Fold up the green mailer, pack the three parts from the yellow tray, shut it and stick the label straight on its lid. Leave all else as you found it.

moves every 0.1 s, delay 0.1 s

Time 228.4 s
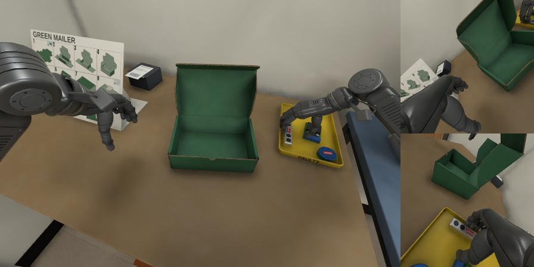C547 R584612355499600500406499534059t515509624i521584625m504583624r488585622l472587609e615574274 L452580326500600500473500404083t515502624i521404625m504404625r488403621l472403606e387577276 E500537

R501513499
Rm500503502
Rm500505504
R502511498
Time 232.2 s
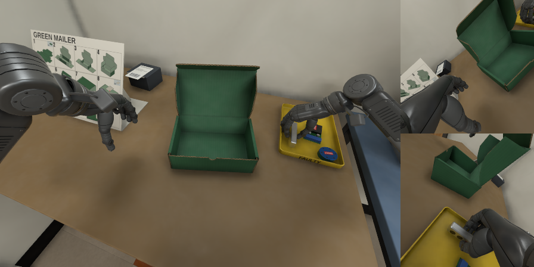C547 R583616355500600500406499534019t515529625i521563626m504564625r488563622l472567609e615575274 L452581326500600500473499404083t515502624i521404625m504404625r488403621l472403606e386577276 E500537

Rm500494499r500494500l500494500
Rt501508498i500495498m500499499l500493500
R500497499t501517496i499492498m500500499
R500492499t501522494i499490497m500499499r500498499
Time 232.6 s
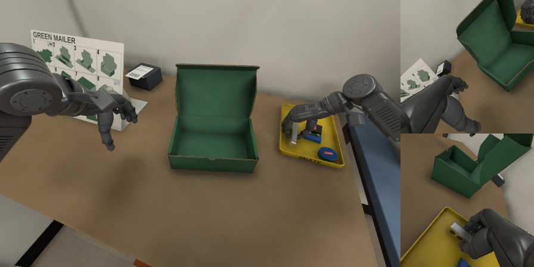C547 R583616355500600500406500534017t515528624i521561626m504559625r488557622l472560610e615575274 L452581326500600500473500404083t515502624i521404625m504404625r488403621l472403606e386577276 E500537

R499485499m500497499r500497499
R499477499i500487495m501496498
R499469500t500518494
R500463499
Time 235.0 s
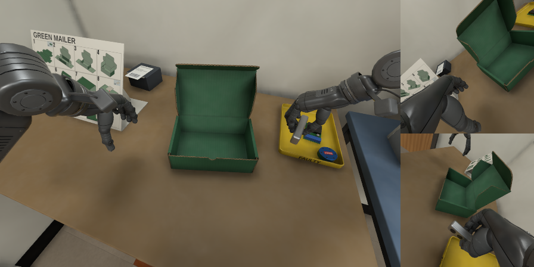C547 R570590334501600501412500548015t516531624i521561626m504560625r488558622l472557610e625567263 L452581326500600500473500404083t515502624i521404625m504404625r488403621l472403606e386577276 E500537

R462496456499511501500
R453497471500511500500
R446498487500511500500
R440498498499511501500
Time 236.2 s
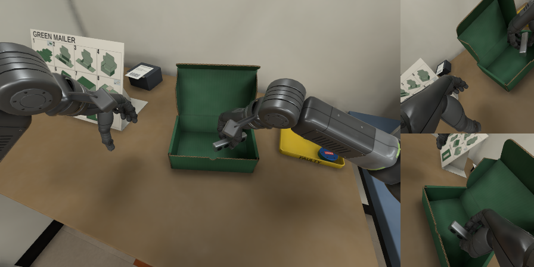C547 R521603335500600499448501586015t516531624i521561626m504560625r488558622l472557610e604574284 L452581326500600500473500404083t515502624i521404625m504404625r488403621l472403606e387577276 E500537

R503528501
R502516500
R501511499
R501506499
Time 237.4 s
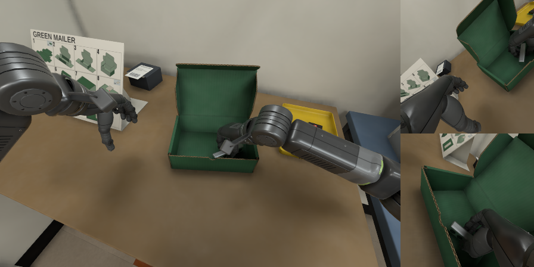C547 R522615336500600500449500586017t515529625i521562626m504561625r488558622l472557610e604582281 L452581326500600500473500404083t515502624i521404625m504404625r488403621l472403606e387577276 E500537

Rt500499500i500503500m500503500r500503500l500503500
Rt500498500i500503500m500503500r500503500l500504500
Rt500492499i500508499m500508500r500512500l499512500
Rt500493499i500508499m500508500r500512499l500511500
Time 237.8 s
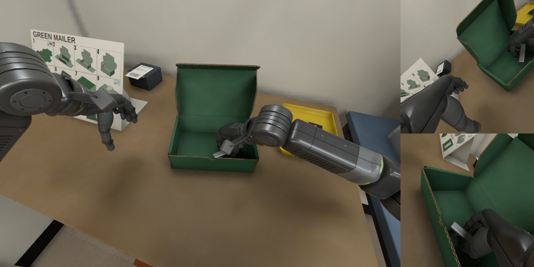C547 R522615336500600500449500586022t515527625i521565626m504564625r488562622l472561610e604582281 L452581326500600500473500404083t515502624i521404625m504404625r488403621l472403606e387577276 E500537

Rt500495499l501510500
Rt500499500i500502500m500503500l501507500
Rr500501500
hold
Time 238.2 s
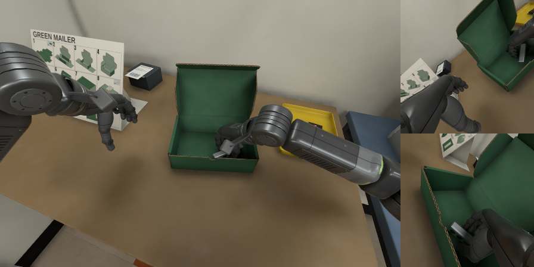C547 R522615336500600500449500586035t515521624i521572625m504571625r488573621l472572610e604582281 L452581326500600500473500404083t515502624i521404625m504404625r488403621l472403606e387577276 E500537

hold
hold
R500485498e501490503
R500459497
R501441488500498500500
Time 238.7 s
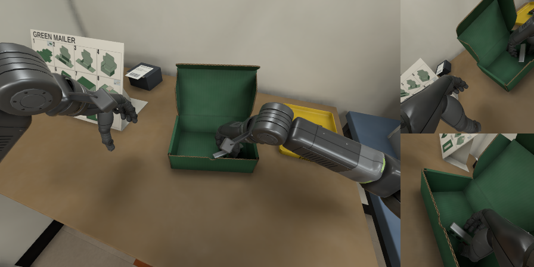C547 R522614336500600500449500586035t515522624i521572625m504572625r488573622l472575610e605580281 L452581326500600500473499404083t515502624i521404625m504404625r488403621l472403606e387577276 E500537

R502441474500495500500
R515454465500491500500
R535474465499487500500
R554489472499486500500
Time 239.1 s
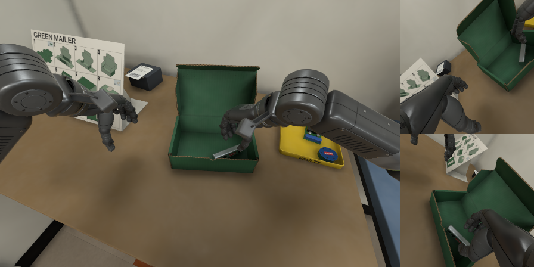C547 R526591326500600501441499581035t515522624i521572625m504572625r488573622l472575610e608571282 L452581326500600500473500404083t515502624i521404625m504404625r488403621l472403606e387577276 E500537

R564497482499488500500
R568500493499489500500
R568502502500490500500
R564502515500492500500
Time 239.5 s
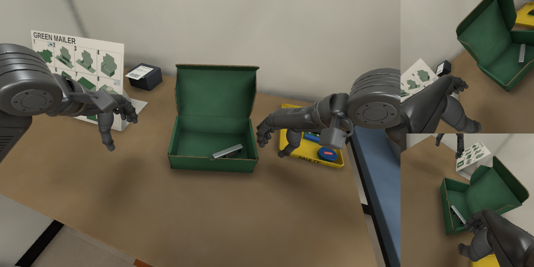C547 R547590320500600500430500571035t515522624i521572625m504572625r488573622l472575610e625567262 L452581326500600500473500404083t515502624i521404625m504404625r488403621l472403606e386577276 E500537

R559504529500493500500
R553505541500494499500e499499503
R550506546501494499500
R549505546502494499500
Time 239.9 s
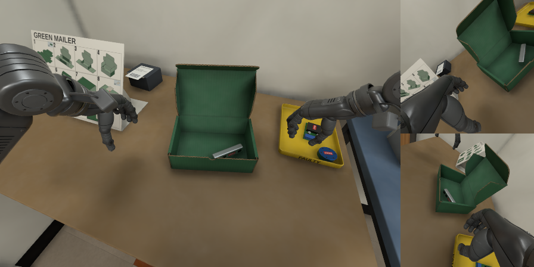C547 R574592333500600500422500563035t515522624i521572625m504572625r488573622l472575610e630566254 L452581326500600500473500404083t515502624i521404625m504404625r488403621l472403606e386577276 E500537

R550506545501494499500
R548505544501494498500
R545504543502494498500
R541507539502495498500
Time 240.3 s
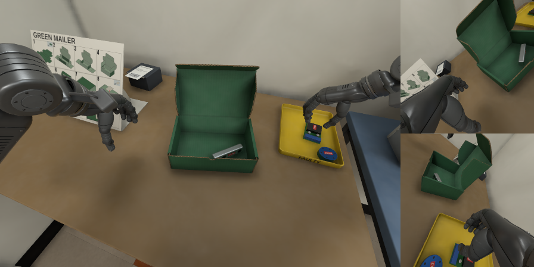C547 R592594349500600501417499556035t515522624i521572625m504572625r488573622l472575610e624567264 L452581326500600500473500404083t515502624i521404625m504404625r488403621l472403606e386577276 E500537

R533514530501496498500
R522519520
R511513510
R503503503501500499500
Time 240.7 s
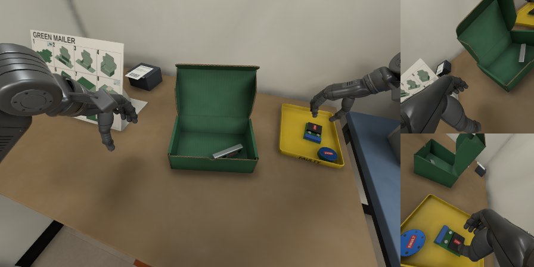C547 R606601362501600502414499551035t515522624i521572625m504572625r488573622l472575610e614565277 L452581326500600500473499404083t515502624i521404625m504404625r488403621l472403606e386577276 E500537

hold
hold
R499506499500499499500t500499500i500501500m500501500r500501500
R499513499500498499500t500493500i500507500m500507500r500506500l500506500
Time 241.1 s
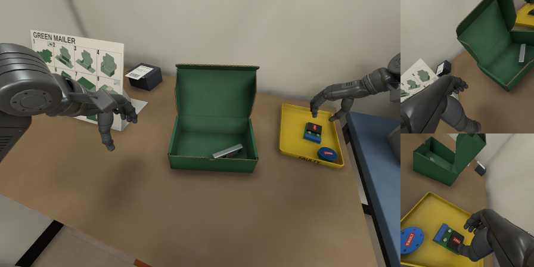C547 R607601363501600503414500551035t515522624i521572625m504572625r488573622l472575610e614565278 L452581326500600500473500404083t515502624i521404625m504404625r488403621l472403606e386577276 E500537

R499517499500497500500t500488500i500512500m500512500r500512500l501509500
R499516500500497500500t500484500i500516500m500516500r500515500l501513500
R498520499t500485500i500514500m500515500r500515500l501511499
R499523499r500509500
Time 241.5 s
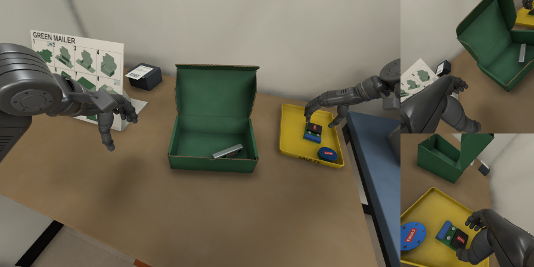C547 R607608363502600503412500548062t515509624i521586626m504586625r488586622l473587610e612567279 L452581326500600500473499404083t515502624i521404625m504404625r488403621l472403606e386577276 E500537

R500521499l499506498
R499515499m500501500
R499508499l499503499
hold
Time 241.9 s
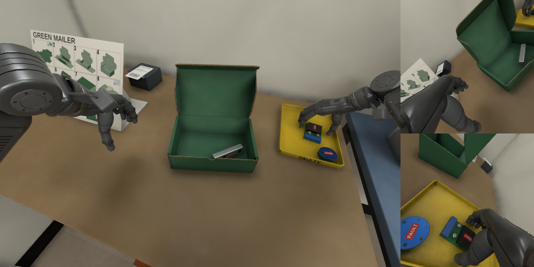C547 R607616363502600503412500548076t515501624i521592626m504592625r487592622l472594608e611571279 L452581326500600500473499404083t515502624i521404625m504404625r488403621l472403606e386577276 E500537

hold
Rt500503500i500498500m500497500r500498500l500497501
Rt500505500i500496500m500495500r500496500l500495502
Rt500505500i500496500r500495500l500496501
Rt500505500i500495500m500495500r500495500l500494501
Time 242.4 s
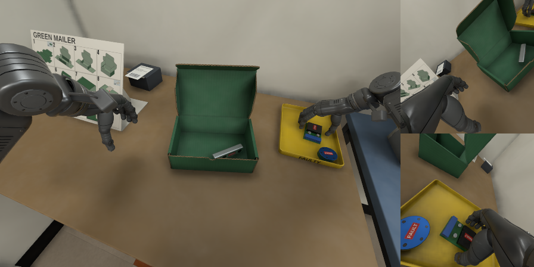C547 R607617363502600503412500548070t515504624i521590625m504590625r488590622l472590609e611572279 L452581326500600500473500404083t515502624i521404625m504404625r488403621l472403606e386577276 E500537

Rt500505500i500495500m500495500r500495500l500496500
Rt500505500i500495500m500495500r500495500l500499499
Rt500505500i500495500m500495500r500495500l499503498
Rt500504500i500495500m500495500r500495500l499503498
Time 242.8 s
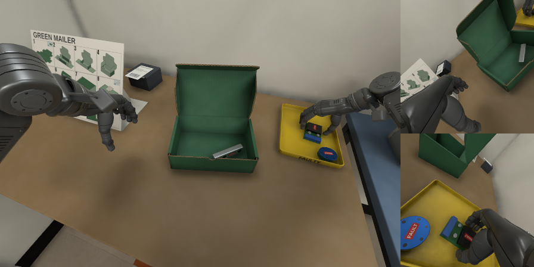C547 R607617363502600503412500548060t515510624i521586625m504584625r488584622l473582611e611572279 L452581326500600500473500404083t515502624i521404625m504404625r488403621l472403606e386577276 E500537

Rt500504500i500495500m500495500r500495500l499504498
Rt500504500i500495500m500495500r500495500l499508498
Rt500504500i500495500m500495500r500495500
Rt500504500i500495500m500495500r500495500
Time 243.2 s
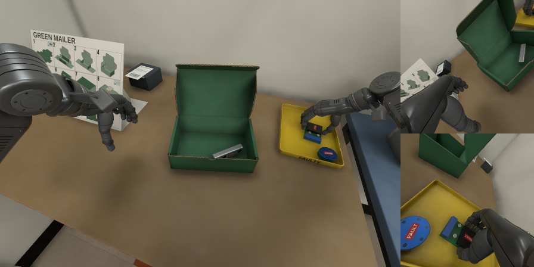C547 R607617363502600503412500548050t515514624i521581625m504578625r488578622l473586610e611572279 L452581326500600500473500404083t515502624i521404625m504404625r488403621l472403606e386577276 E500537

Rt500499500i500495500m499500500r500495500
Ri500495500m500501500r500498500
Ri500495500r500500499
Ri500495500r500501500
Rt500506500i500498500m500498500r500499500
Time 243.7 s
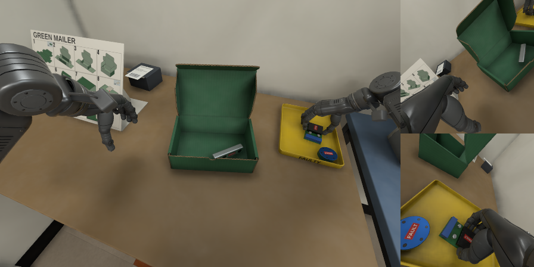C547 R607617363502600503412500548049t515513624i521576626m504578625r487574621l472590609e611572279 L452581326500600500473500404083t515502624i521404625m504404625r488403621l472403606e386577276 E500537

Rt500509499i500497499m500497499r500499500
Rt500510499i500496499m500497499
Rt500510499i500495499m500497499r500498500
R499498499t500511499i499495500m500497500
R499494499t500512499i499494500
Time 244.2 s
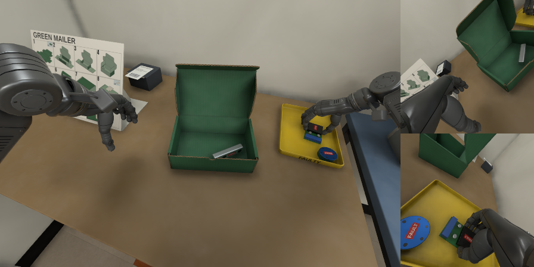C547 R607617363502600503412500548045t515516624i521575625m504576625r487574622l472590609e611572279 L452581326500600500473500404083t515502624i521404625m504404625r488403621l472403606e386577276 E500537

R499488499t500513498i500493499m500496500
R500478499t500514498i500491498m500495499r500497499
R500471499t500516497i500490498m500494499e503486501
R499463499e503482502
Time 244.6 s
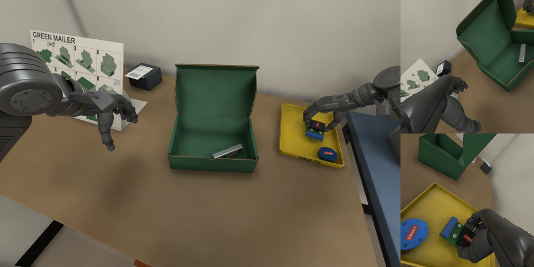C547 R607611363502600503412500548044t515516624i521575625m504575625r487574622l472590609e612570278 L452581326500600500473499404083t515502624i521404625m504404625r488403621l472403606e386577276 E500537

R499463499t501518497e501482503
R499474499t501520496i500490498l500499500e499488503
R499489499
Rt500522496i500488498m500493499r501497499
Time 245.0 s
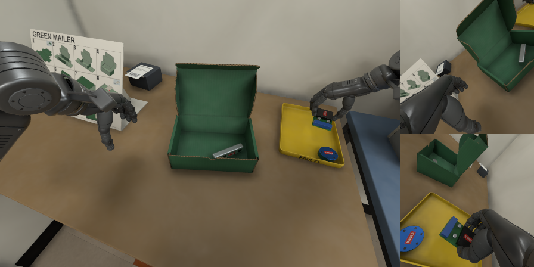C547 R607599363502600503412500548043t516516624i521575625m504575625r487574622l472590609e613563279 L452580326500600500473500404083t515502624i521404625m504404625r488403621l472403606e386577276 E500537

Rt500523495m500493498l500498500
hold
R494490494
R485476485t501524495i499487497l500498500
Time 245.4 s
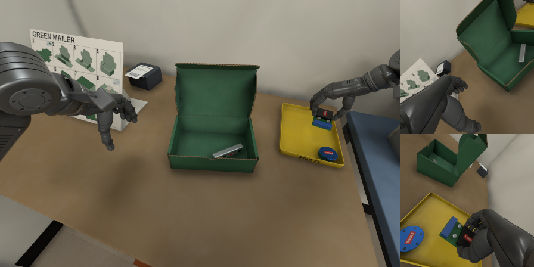C547 R606599362502600503412500548043t516517624i521575625m504575625r488574621l472587609e613563279 L452580326500600500473499404083t515502624i521404625m504404625r488403621l472403606e386577276 E500537

R474472474
R464482464499500501500
R457493459r500497500l500498500
R455497457
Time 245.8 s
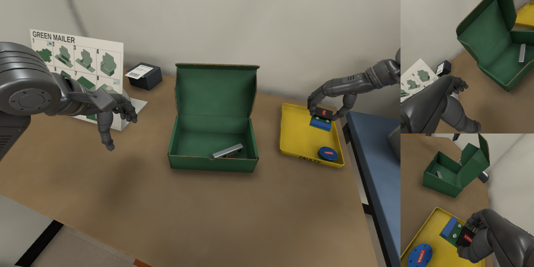C547 R597591354502600503412500548043t516517624i521574625m504575625r488574621l472585609e620565270 L452580326500600500473500404083t515502624i521404625m504404625r488403621l472403606e386577276 E500537

R455497457499500501500
R455496456
R455496457t500524495r500496499l500499500e510497482
R455496457498500502500e508495485
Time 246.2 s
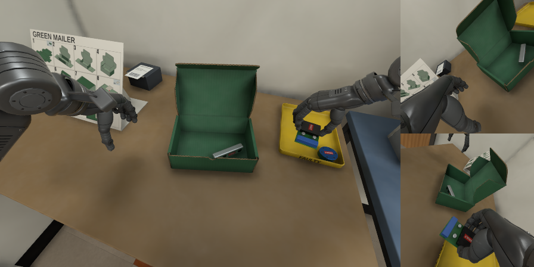C547 R577590335502600502412501548043t516517624i520574625m504575625r488574622l472583609e627567259 L452580326500600500473499404083t515502624i521404625m504404625r488403621l472403606e386577276 E500537

R453497461
R450498467
R445498478
R442498492i500487498m501493498l500499500
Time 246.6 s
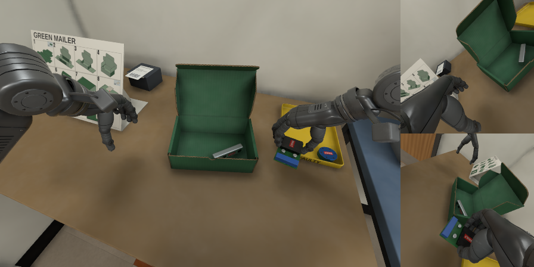C547 R557590320500600500412500548043t515517624i520574625m503575625r487573622l472583609e629566256 L452581326500600500473500404083t515502624i521404625m504404625r488403621l472403606e386577276 E500537

R439498501
R438498505500499500500
R439499507e462503545
R441499511
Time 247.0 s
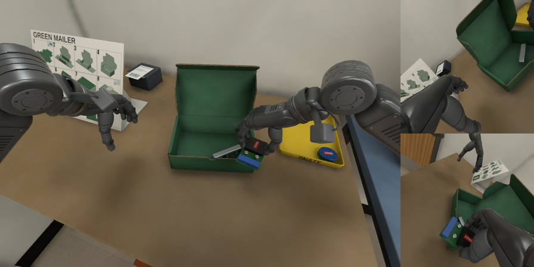C547 R533589321500600500412500547043t515517624i521574626m504575625r487573622l472582609e618570272 L452581326500600500473499404083t515502624i521404625m504404625r488403621l472403606e387577276 E500537

R448501522501500500500r500497500l500499500
R460503536502500500500
R471511546502500500500
R478519549503500499500
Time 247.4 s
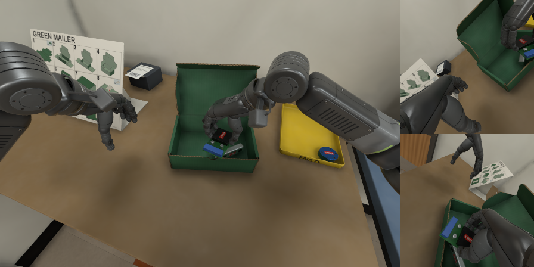C547 R513591332501600501412501547043t515517624i521574626m504575625r487574622l472581609e602570287 L452580326500600500473500404083t515502624i521404625m504404625r488403621l472403606e387577276 E500537

R486532540
R494546526t500524495r500496499l500499500
R501548512
R503538504e502516493
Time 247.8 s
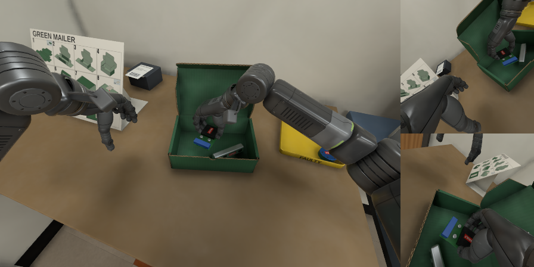C547 R508602346502600502412501547043t515517624i521574626m504575625r487574622l472581609e591574292 L452580326500600500473500404083t515502624i521404625m504404625r488403621l472403606e387577276 E500537

R503524501
R502515500l500498500
R502509499
R501503499
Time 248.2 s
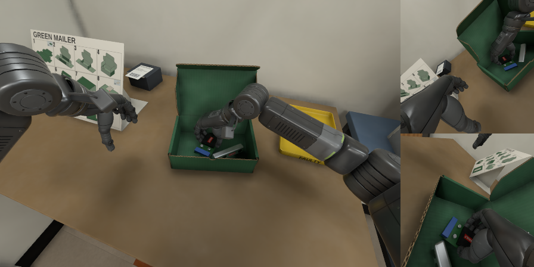C547 R508616347502600503412500547043t515517624i521574626m504575625r487573622l472579609e591580291 L452581326500600500473500404083t515502624i521404625m504404625r488403621l472403606e387577276 E500537

hold
Rl500498500
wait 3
R501499499l500498500
R502499500
hold
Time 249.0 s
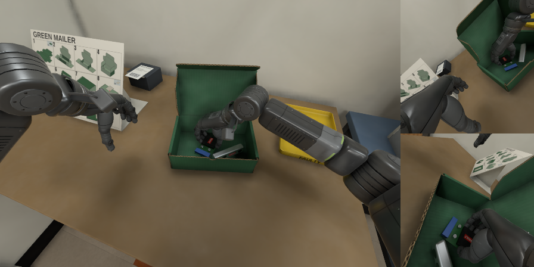C547 R508616347502600503412500547043t515517624i521574626m504575625r487573622l472576609e591580290 L452581326500600500473500404083t515502624i521404625m504404625r488403621l472403606e387577276 E500537

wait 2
Rt500512498i500494499m500496499r500498500l500499500
Rt500501500i500499500m500499500r500499500l500501500
Rt500499500i500501500m500501500r500501500
Rt500499500i500502500m500502500r500502500l500503500
Rt500499500i500502500m500503500r500503500l500503500
Rt500498500i500503500m500503500r500503500l500503500
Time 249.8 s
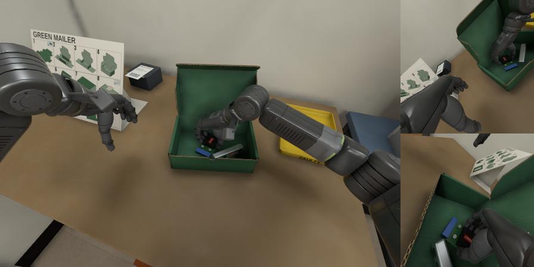C547 R509616347502600503412500547046t515514625i521575626m504575625r487574622l472575609e591580290 L452581326500600500473500404083t515502624i521404625m504404625r488403621l472403606e387577276 E500537

Rt500493500i500509500m500508500r500510500l500510500
Ri500509500m500508500r500510500l500511500
Rl500508500
Rm500503500
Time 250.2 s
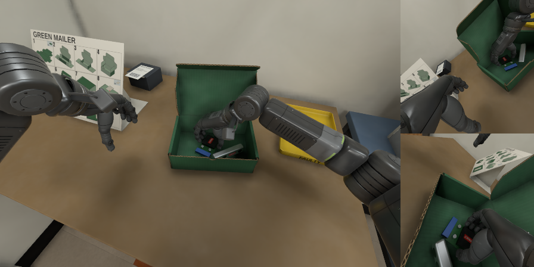C547 R509616347502600503412500547056t515510625i521582626m504581625r487581622l472583609e591580290 L452581326500600500473500404083t515502624i521404625m504404625r488403621l472403606e387577276 E500537

hold
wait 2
Rt500501500r501500500
R500484498
R500458496
